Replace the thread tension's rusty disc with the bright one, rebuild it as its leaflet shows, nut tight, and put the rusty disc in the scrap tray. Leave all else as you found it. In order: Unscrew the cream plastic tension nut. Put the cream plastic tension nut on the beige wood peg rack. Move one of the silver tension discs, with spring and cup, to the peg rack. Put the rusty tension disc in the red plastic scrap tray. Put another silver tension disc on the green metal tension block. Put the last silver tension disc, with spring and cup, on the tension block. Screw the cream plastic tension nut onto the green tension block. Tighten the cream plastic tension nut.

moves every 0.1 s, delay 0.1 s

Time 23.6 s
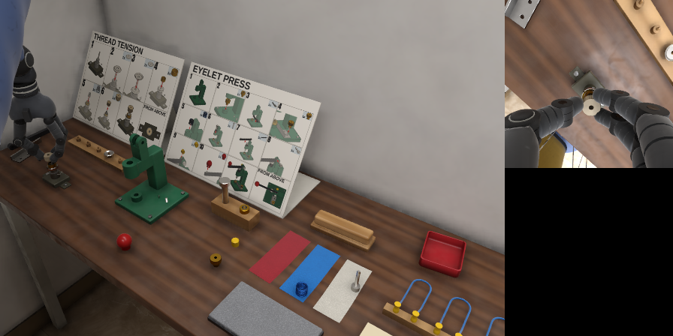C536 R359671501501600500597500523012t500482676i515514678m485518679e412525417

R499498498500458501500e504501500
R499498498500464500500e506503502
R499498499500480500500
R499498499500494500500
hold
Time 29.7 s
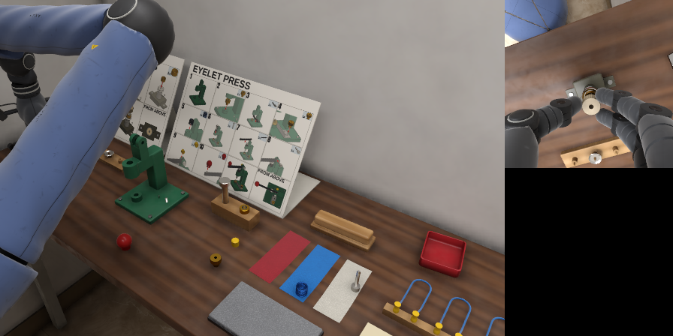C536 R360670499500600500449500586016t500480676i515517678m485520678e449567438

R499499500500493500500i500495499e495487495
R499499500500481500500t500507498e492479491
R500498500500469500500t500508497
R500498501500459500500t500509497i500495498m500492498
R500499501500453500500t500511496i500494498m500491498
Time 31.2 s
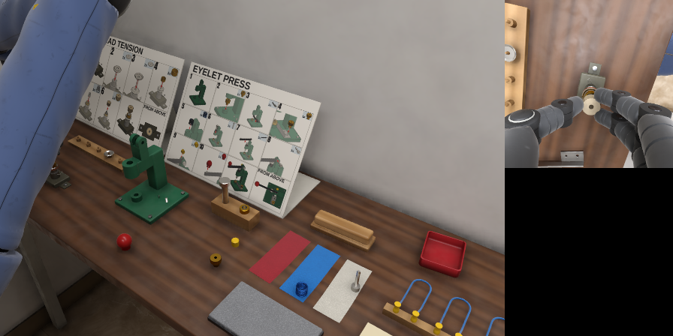C536 R361670501500600501460500409013t500481676i515516678m485519678e436544428

R497498500500447500500
R497498500500447500500
R498498499501447500500e482482490
R497498499501447500500
R497497498500446500500
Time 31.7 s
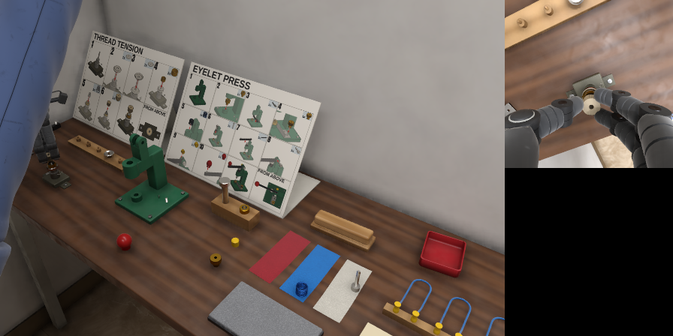C536 R360670501500600501553500415013t500481676i515516678m485519678e426534424

R498497498500446500500e480484489
R498498498500447501500
R498498498500447500500
R499497498500450500500
R499497498500454500500e498498498
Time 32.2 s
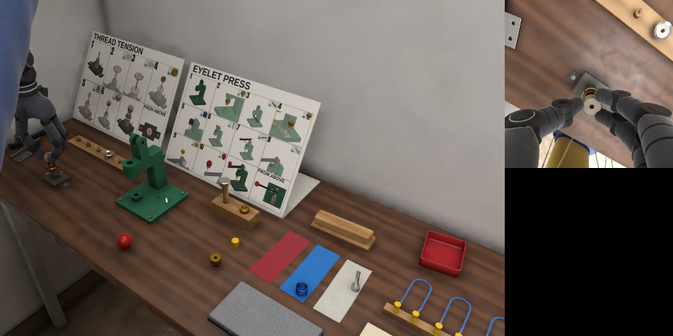C536 R359670501500600500600500498013t500482676i515516678m485519678e414526418

R500498499500456500500e504501501
R501497499500457500500e505502501
R500497498500459500500e502500500
R500498499500472500500
R500497500500488500500
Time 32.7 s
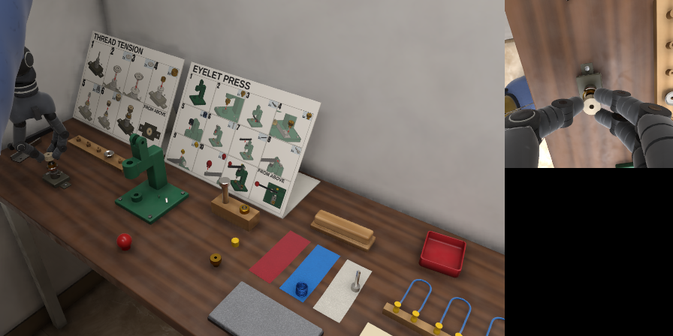C536 R359670500500600500573500569013t500482676i515516678m485519678e413524417

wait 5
R499499499500500500500
hold
hold
hold
Rt500507497i500495498m500493498
Rt500502499i500499499m500498499
Rt500499500i500501500m500501500
Rt500498500i500502500m500502500
Rt500497500i500503500m500503500
Rt500495500i500506500m500505500
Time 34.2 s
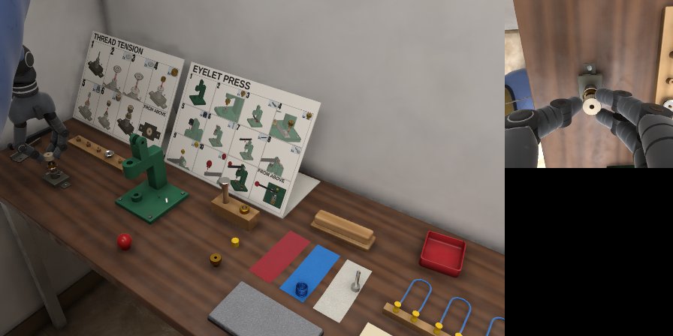C536 R359670500500600500569500572017t500480676i515518678m485521678e413524417

Rt500494500i500509500m500507500
Rt500495500
Ri500504500m500501500
hold
R500499500500503500500
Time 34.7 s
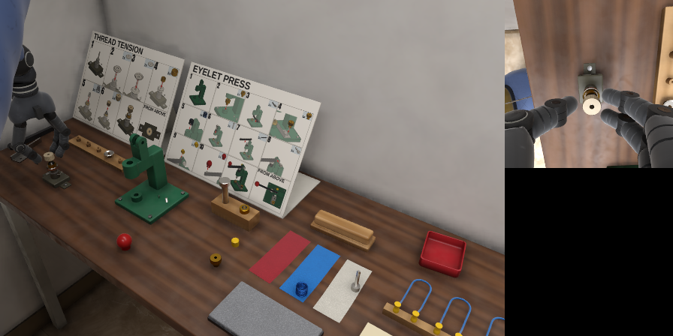C536 R359670500500600500569500572031t500473676i515526678m485527678e413524417

R500498501500513500500i500499500
R500498501500526500500
R499499501500540500500
R499499501500549500500
R499500501500552500500
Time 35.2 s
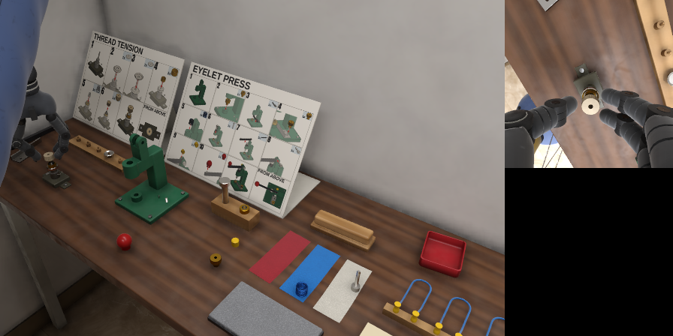C536 R359670501499600500594501535030t500473676i515526678m485526678e418527419

R500499501500553500500e518517512
R500499501500554499500
R500499500500554499500
R500500500500552500500
R500500500500551500500
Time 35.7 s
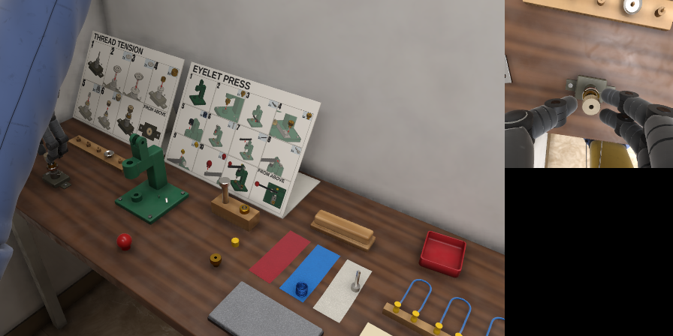C536 R360670501499600500581501441030t500473676i515525678m485526678e428536425

R500499500500551500500e513518510
R500499500500551499500
R500499499500551499500
R500500499500550500500
R501500498500551500500e513519508
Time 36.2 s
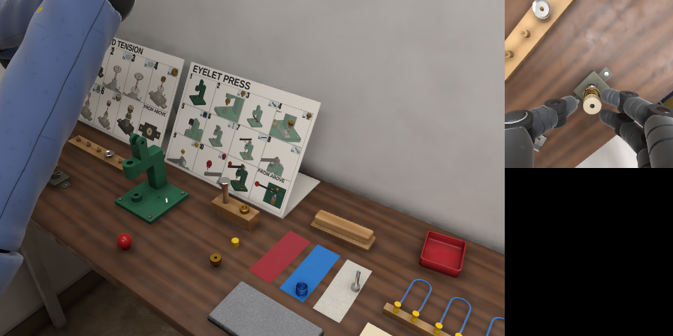C536 R361670501500600501499501400030t500473676i515525678m485526678e437546430

R501500498500551500500
R500499498500551500500
R500499498500551500500e509518508
R499500499500550500500
R499500498499549500500
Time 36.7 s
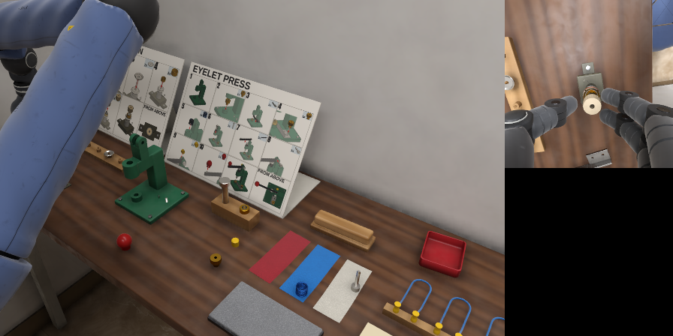C536 R361670500500600501418501442030t500473676i515525678m485526678e444556433

R499499498499549500500e506516507
R499499498500549500500
R498499498500549499500
R499500498500549500500e505515507
R498500499500548500500e503509504
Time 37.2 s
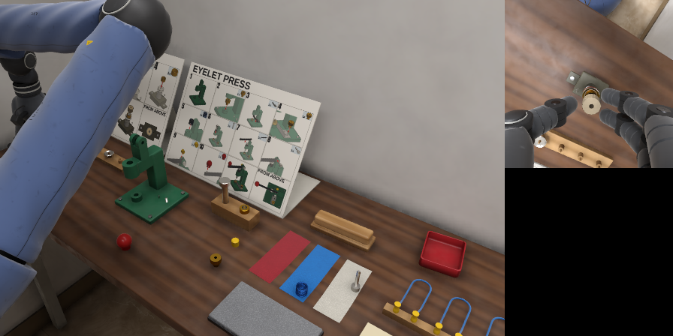C536 R361670500501600500404500529030t500473676i515525678m485526678e448565437

R498500498500547500500e498497499
R498499498500545500500e498498499
R498498499500533500500
R499499500500515500500
hold
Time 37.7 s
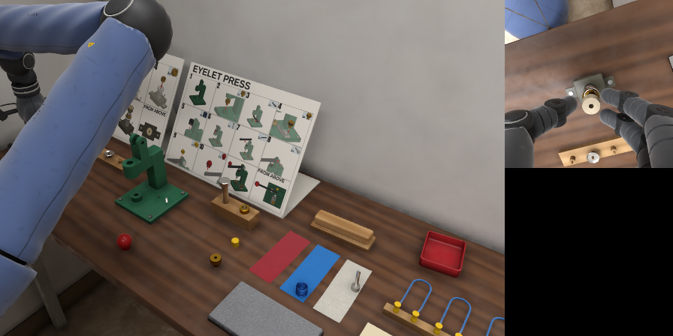C536 R360670500500600500448500585030t500473676i515525678m485526678e448566437

R499499499500500500500
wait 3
Rt500504500i500496500m500495500
hold
Rt500504500i500496500m500495500
Rt500504500i500496500m500495500
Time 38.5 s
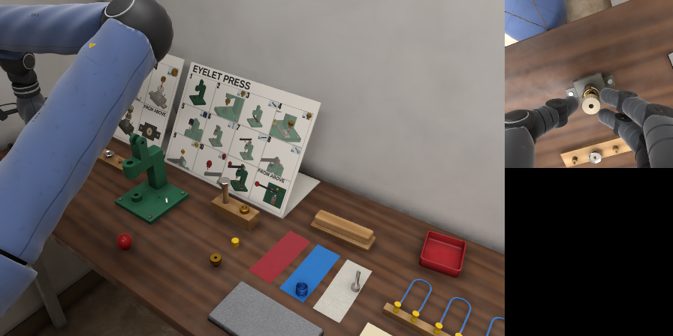C536 R360670500500600500449500586025t500476676i515523678m485523678e448566438

Rt500504500i500496500m500495500
Rt500504500i500496500m500495500
Rt500499500i500496500m500500499
Rt500502500i500499500m500497499
Rt500507498i500496499m500494498
Rt500511496i500494497m500491497
R500499500500497500500t500508497i500495498m500493498e499496499
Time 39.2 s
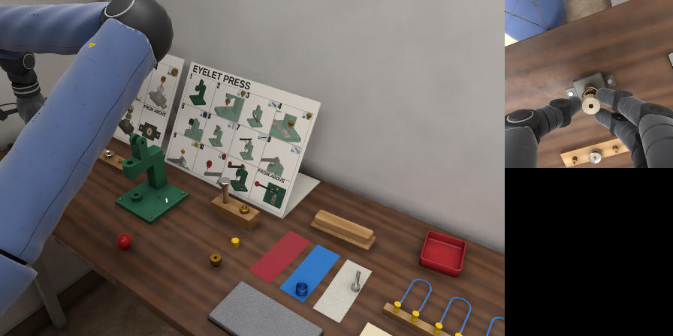C536 R360670500500600500448500586016t500480677i515519678m485518678e448566438

R500499500500487500500t500508497i500494498m500492498e494482493
R500499500500476500500m500493498
R500499500500463500500t500509497i500493498m500492498
R500499500500455500500t500511496i500492497m500491497
R500499500500451500500
